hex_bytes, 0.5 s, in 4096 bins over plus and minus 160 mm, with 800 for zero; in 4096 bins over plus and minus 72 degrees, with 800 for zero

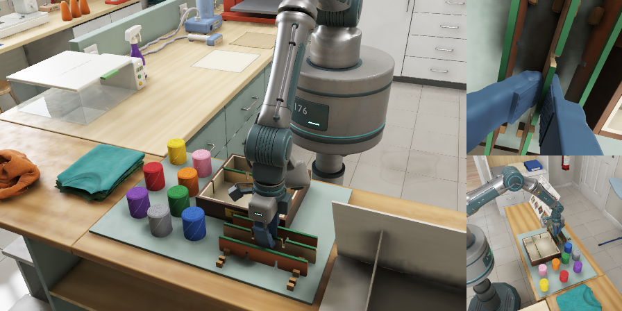R 54 666 695, 0 100 0, 41 0 91, 4. Base. Camera 703, -2 53 85, 100 4 0

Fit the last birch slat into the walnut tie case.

9099594FE800800800FFF800800800
